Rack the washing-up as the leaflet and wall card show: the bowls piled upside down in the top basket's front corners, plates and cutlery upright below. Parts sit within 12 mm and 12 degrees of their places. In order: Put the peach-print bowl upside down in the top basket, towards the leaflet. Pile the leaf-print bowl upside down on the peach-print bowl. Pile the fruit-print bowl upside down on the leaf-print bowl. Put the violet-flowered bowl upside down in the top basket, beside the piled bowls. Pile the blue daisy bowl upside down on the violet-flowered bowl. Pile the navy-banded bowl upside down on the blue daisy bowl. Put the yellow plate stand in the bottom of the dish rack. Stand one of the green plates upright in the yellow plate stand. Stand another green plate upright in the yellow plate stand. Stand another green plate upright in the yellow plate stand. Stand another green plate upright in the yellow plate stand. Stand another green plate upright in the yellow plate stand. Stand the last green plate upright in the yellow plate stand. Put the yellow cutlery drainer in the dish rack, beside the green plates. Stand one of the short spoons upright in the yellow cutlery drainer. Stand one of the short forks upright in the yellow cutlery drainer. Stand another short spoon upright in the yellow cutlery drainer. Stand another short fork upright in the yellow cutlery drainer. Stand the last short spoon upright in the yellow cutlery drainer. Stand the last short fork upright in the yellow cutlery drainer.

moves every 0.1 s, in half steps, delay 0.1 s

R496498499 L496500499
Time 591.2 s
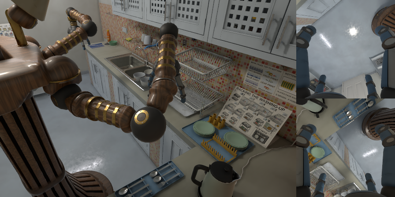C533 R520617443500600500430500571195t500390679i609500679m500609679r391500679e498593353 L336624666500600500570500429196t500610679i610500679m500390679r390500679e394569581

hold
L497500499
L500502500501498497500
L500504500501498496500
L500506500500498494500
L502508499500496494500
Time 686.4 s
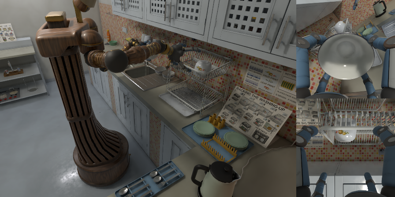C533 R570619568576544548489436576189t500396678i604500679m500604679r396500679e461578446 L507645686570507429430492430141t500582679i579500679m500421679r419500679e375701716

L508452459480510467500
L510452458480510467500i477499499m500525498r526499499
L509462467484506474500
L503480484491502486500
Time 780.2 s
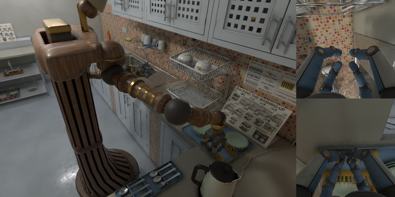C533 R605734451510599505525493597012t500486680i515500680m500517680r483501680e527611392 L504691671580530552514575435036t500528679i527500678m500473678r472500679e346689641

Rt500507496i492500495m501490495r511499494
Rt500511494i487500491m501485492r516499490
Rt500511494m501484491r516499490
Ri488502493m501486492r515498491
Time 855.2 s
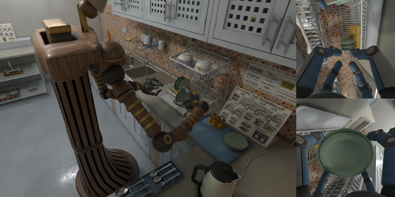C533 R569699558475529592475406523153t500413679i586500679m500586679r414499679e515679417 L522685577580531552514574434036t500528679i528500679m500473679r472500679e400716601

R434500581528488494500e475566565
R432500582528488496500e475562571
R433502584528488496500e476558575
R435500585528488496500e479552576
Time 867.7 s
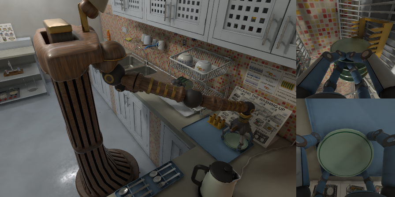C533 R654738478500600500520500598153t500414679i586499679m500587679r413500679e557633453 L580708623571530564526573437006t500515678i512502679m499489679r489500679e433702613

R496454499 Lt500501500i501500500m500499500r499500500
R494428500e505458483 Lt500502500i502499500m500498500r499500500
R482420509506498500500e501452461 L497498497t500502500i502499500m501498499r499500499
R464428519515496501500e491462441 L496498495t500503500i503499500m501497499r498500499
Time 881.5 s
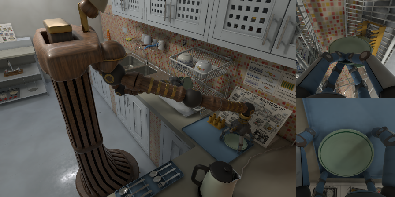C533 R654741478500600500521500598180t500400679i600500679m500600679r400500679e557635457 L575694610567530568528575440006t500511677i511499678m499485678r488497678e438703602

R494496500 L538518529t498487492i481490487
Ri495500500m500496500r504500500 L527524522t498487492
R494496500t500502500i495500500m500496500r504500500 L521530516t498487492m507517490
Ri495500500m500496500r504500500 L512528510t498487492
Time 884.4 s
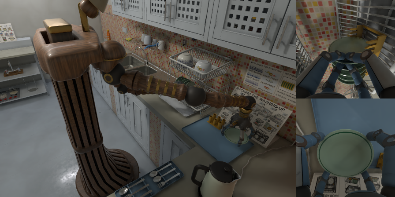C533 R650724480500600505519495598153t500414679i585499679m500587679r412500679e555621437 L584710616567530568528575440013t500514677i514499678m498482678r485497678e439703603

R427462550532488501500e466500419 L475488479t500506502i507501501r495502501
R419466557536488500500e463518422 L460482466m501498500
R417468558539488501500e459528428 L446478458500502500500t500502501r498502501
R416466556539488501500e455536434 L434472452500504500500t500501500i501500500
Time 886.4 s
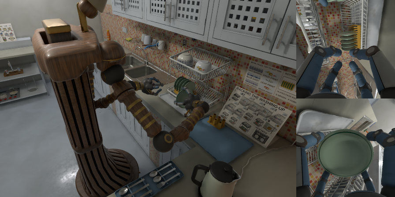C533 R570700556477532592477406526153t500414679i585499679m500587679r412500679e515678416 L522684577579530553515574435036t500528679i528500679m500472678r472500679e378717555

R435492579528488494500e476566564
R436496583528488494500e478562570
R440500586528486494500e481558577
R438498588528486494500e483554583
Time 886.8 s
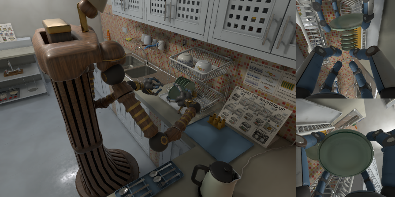C533 R556698575468513594471404503153t500414679i585499679m500587679r412500679e511691431 L521684577579530553515574435036t500528679i528500679m500472678r472500679e378717555

R443496578526488495500e484544574
R465496545516494498500e490524542
R487496511504500501500e496508512
hold
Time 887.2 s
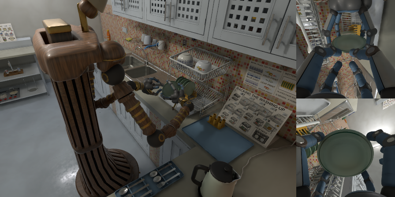C533 R546698588462500592469406487153t500414679i585499679m500587679r412500679e508697441 L522684577579530553515574435036t500528679i528500679m500472678r472500679e378717555

R497498499
hold
hold
R498500501
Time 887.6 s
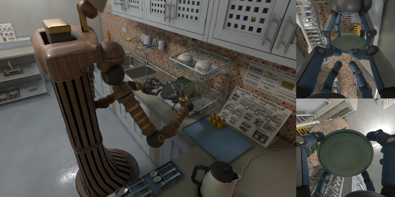C533 R546698588462500593469406487153t500414679i585499679m500587679r412500679e508697441 L522684577579530553515574435036t500528679i528500679m500472678r472500679e378717555

R501500502
R501500502
hold
hold
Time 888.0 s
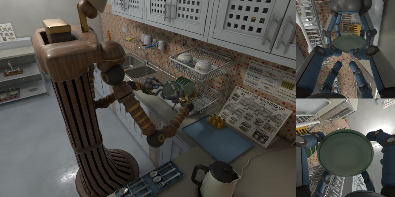C533 R547698588462500593469406487153t500414679i585499679m500587679r412500679e508697442 L522684577579530553515574435036t500528679i528500679m500472678r472500679e378717555

L516504515
L536512529500502500500
L546516532
L541514525
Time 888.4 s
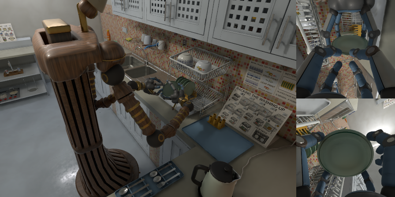C533 R547698588462500593469406487153t500414679i585499679m500587679r412500679e508697442 L527686581580530552515574435036t500528679i528500679m500472678r472500679e384718561

L523506515
hold
hold
Ri476500499 Lt500497500i498500500m500502500r503500500
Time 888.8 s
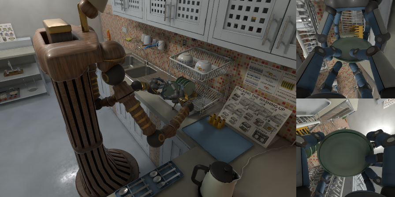C533 R547698588462500593469406487153t500414679i585499679m500587679r412500679e508697441 L532688584580530552514574435036t500528679i528500679m500472678r472500679e387719564

Lt500495500i496500500m500504500r505500500
Lt500495500r505500500
Lt500495500i496500500m500504500r505500500
Lt500495500i495500500m500504500r506500500
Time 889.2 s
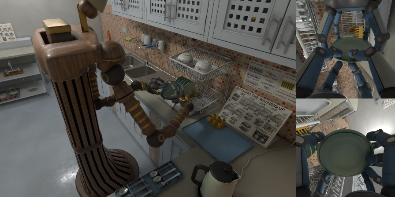C533 R547698588462500593469406487153t500414679i585499679m500587679r412500679e508697441 L532688584580530552514574435028t500523679i525500679m500476678r476500679e387719564

Lt500495500m500504500
Lt500495500i495500500m500504500r506500500
Lt500495500i495500500m500504500r506500499
Lt500495500i495500500m500504500r506500499
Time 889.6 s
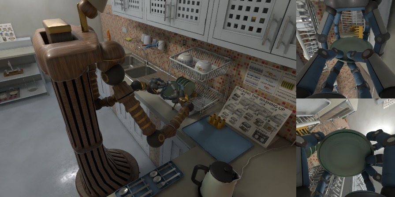C533 R547698588462500593469406487153t500414679i585499679m500587679r412500679e508697441 L532688584580530552514574435018t500517679i520500679m500480679r482500679e387719564

Lt500499500i495500500m500505500r506500500
Li495500500m500505500r501500500
Li495500500m500505500r500500499
L498500501i494500500m500500499
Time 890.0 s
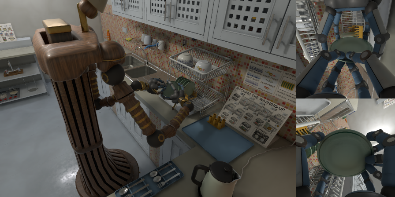C533 R547698588462500593469406487153t500414679i585499679m500587679r412500679e508697441 L532688584580530552514574435013t500516680i515500679m500484679r486500680e387719564

Lt500493496i493500495m500508495r511500495
L498502501t500487493i485499490m501516490r519501490
Lt500484491i480499485m501523486r525501486
Lm501521487
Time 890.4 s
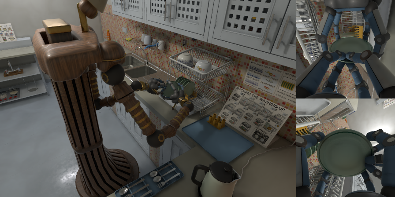C533 R547698588462500593469406487153t500414679i585499679m500587679r412500679e508697441 L532688584580530552514574435008t500513678i512501678m499486678r488499678e387719564

hold
Li482498488r521503486
Lr521503487
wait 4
L495498498
Li482497489m502520488r521504487
Rm498477500r525498500
hold
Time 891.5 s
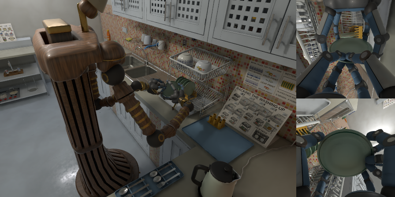C533 R547698588462500592469406487153t500414679i585499679m500587679r412500679e508697442 L532688583580530552514574435007t500512678i511501677m499486678r488498678e387719564

hold
Rt500508501i488500501m499488501r513499501
R496498499t500501500i500500501m501500500r500501500 Li482496488m503520487r521505486
Rt500499500i501500500m500501500r499500500
Rt500499500i501500500m500502500r499500500
Rt500498500i502500500m500502500r498500500
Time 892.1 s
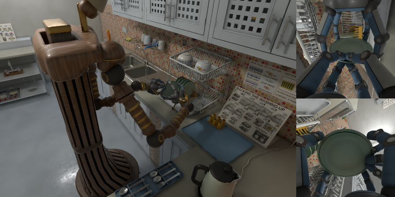C533 R547698588462500593469406487157t500412679i588499679m500589679r411500679e508697441 L532688583580530552514574435006t500512678i511501677m499487678r489499678e387719564

Rt500498500i502500500m500503500r497500500
Rt500491500i510501500m500508500r492500500
Rt500489500i512501500m500510500r490500500 Lt499487492i482495488r521506487
Ri510501500r493500500
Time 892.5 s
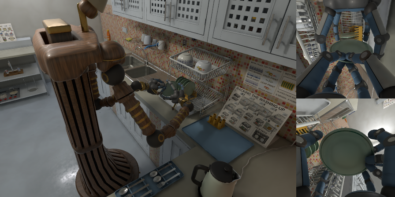C533 R547698588462500593469406487172t500404679i596499679m500596679r404500679e508697441 L532688583580530552514574435006t500512678i511501677m500487678r489499678e387719564

Ri504500500
hold
hold
hold
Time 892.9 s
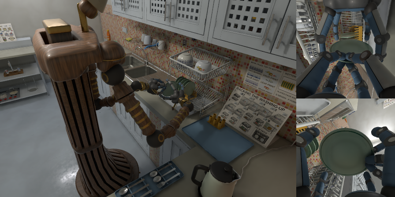C533 R547698588462500593469406487180t500400679i600500679m500600679r401500679e508697441 L532688583580530552514574435006t500512678i511501677m500487678r489499678e387719564

Lt499487493i482494488r521507487
hold
R496498501
R501498485 Lt499487492i482493488
R513498455e494494477
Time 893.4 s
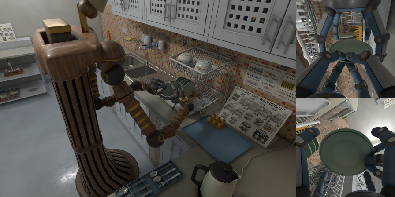C533 R547698588462500593469406487180t500400679i600500679m500600679r401500679e508698441 L532688583580530552514574435006t500512678i511501677m499487678r489499678e387719564

R531496427495500493500t500505500i496500500m500495500r504500500e505478456
R542492410484498485500e524456438
R549490406477498478500t500505500i491500500r504500500e536438429 Lt499488492r521508487
R551490405474498475500i496500500m500495500r504500500e538430429 Lt499488492
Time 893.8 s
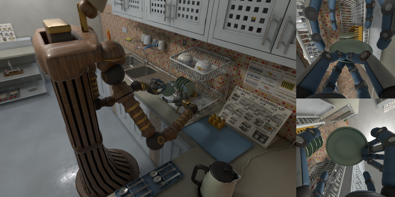C533 R555698571463510592462408495171t500404679i596500679m500595679r404500679e510689427 L532688583580530552514574435006t500512678i511501677m499487678r489499678e387719563

R545490413477498477500t500507500i492500500m500491500r509500500e533436439 L506500498500496500500t499487492
R538490429480498480500t500509500i496500500m500495500r510500500e525446453 L517504489500490500500t499487493i482492488r521508487
R534492441481498483500i496500500m500495500r505500500e521450463 L527504486500486500500t499487493
R533494443484498485500t500507500i493500500m500495500r505500500e519452465 L532504484500484500500t499487493r521509487e602488586
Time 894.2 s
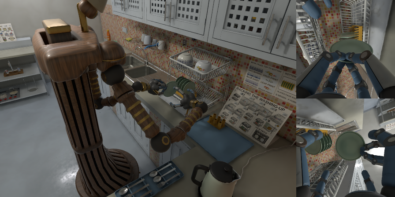C533 R565697552466531589447416509157t500412679i589500679m500589679r413500679e516677415 L535689581577530556517574435006t500512678i511501677m499487678r489499678e397719574

R534496441483498483500t500506500i496500500r505500500e519450465 L537502484500482500500t499487492e611482572
R535496438481498482500t500506500i495500500m500494500r506500500e521450469 L540500481499482498500t499487492e615474552
R544498435478496480500t500506500i492500500m500495500r505500500e527444475 L526496489499488498500t499487492
R556502433477492478500t500506500i489500500m500494500r506500500e537436484 L508496497t498487492
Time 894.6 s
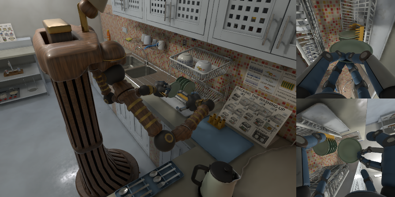C533 R574697539470547583436425519144t500420679i584500679m500583679r418500679e520665408 L543690578569529566527574439006t500512678i511501677m499487678r489499678e418715585

R564506441475490477500t500506500i488500500m500490500r510500500e545434496 Lt498487492
R569512449475488477500t500506500i495500500m500490500r505500500e550438509 L494498502t498487492m504520487
R575520460475486479500t500505500i495500500m500495500r505500500e559442528 Lt498487492i482491488r521510486
R583526470474484482500t500494500i499500500r501500500e563444543 Lt498487492
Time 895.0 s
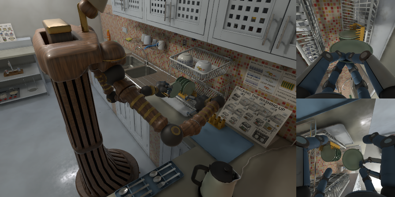C533 R589700525473566570423441525127t500427679i573500679m500573679r426500679e530652409 L544689578569530566527574439006t500512678i511501677m499487678r489499678e418715585

R586532479474482480500t500501499i489500499m500490499r512500499e569448560 Lt498487492
R588534485474482480500t500502500i498500500m500498500r503500500e568450571 L498498501500500500500t498487492
R588536489474480482500t500508499i492500499m500492499r507500499e567454584 Lt498487492
R589538493474478482500t500503500i504500500m500503500r497500500e563458598 Lt498487492
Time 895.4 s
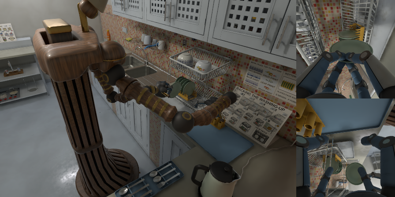C533 R610708519474581552413457523120t500428679i567500679m500568678r432500679e545641424 L544689578569530566527574438006t500512678i511500677m499487678r489499678e419714585

R590540495474478482500e557466609 Lt498487492
R590540495474480482500m500504501e553472621 Lt498487492
R565530498480486486500e533482597 Lt498487492
R525510499e512494545 Lt498487492r521511486
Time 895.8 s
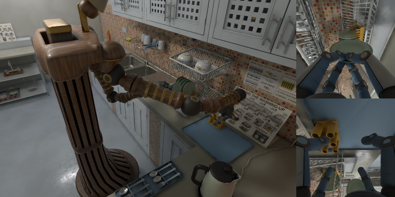C533 R630717517476591533405470514120t500430679i570500679m500570679r430500678e555635447 L544690578569530566526574438006t500512678i511500677m499487678r489499678e419714585

Re504496511 Lt498487492
Lt498487492i482490488
L496498499t498487492
Lt498487492
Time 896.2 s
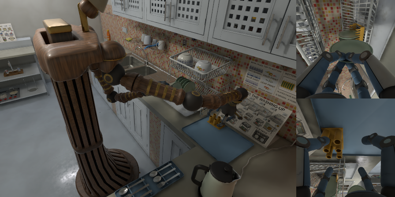C533 R631718517478593531405473514121t500430679i570500679m500571679r430500678e555634447 L544689578569530566527574438006t500512678i511500677m499487678r489499678e418714585

Lt498487492
Lt498487492
L497498503t498487492
Lt498487492
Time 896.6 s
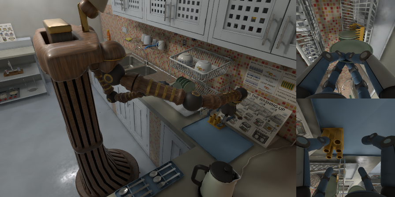C533 R632718517478593531405473514121t500430679i570500679m500571679r430500678e555634447 L544690578569530566527574438006t500512678i511500677m499487678r489499678e418714585

L498498501t498487492r521512486
Lt498487492
Lt498487492
Lt498487492m505520488 B501500500
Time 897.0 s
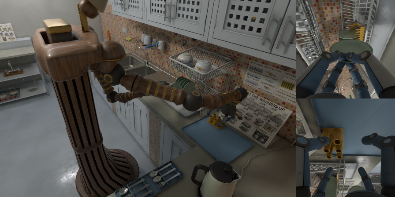C533 R632718517478593531405473514121t500430679i570500679m500571679r430500678e555634447 L544690578569530566527574438006t500512678i511500677m499487678r489499678e418714585

Lt498487492 B508500500
Lt498487492i482489488 B518500500
Lt498487492 B525500500
Lt498487492m505520487 B525500500
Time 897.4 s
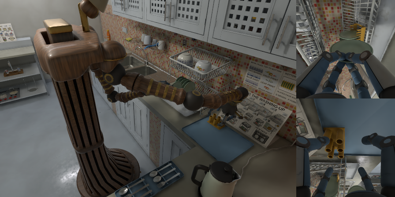C533 R635718519479593531405473514121t500430679i570500679m500571679r430500678e561634451 L548689580569530566527574439006t500512678i511500678m499487678r489499678e424714589

Lt498487492 B518500500
Lt497487492 B508501500
R487488494501500497500 Lt497487492
R490488495 Lt497487492
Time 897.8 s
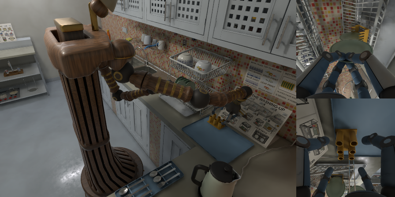C533 R642719524478593530405473514121t500430679i570500679m500571679r430500678e565634452 L555690585569530566526574438006t500512678i511500678m499487678r489499678e428714591

Lt497487492
Lt497487492
Lt497487492
Lt497487492
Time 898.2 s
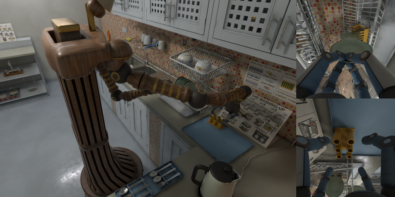C533 R641718523479593531405473514121t500430679i570500679m500571679r430500678e565634453 L553690584569530566527574438006t500512678i511500678m499487678r489499678e428714591

Lt497487492
Lt497487492
Lt497487492
R496504501 L506500506t497488492i483489489m505519488r520512487
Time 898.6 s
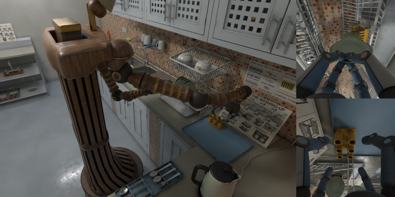C533 R641718523479593531405473514121t500430679i570500679m500571679r430500678e565634453 L553689584569530566527574438006t500512678i511500678m499487678r489499678e428714591

R498520501 L532502524499502498500t497489493i484489490m505518489r519511488
R500536500 L556504542497504499500t497489493i485490490m506517489
R499542503 L565504549497506499500t497489493r518511488
R497540503 L566504548497506499500t497489494m506516490r518510489
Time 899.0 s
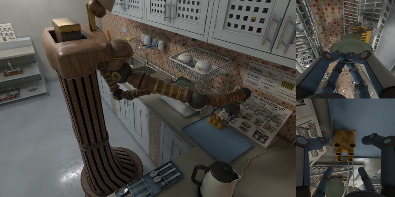C533 R642724523478593531405473514121t500430679i570500679m500571679r430500678e565638456 L563690590570530565526574437006t500513678i511500678m499487678r489499678e433712596

R496536499 L562502548499506498500t497489494e536480536
R495534498 L558500547499506498500t497489494i486490491
R497526499 L556500550497506499500t497490494
R498516501t500504500i496500500m500496500r504500500 L553504547497506499500t497490494
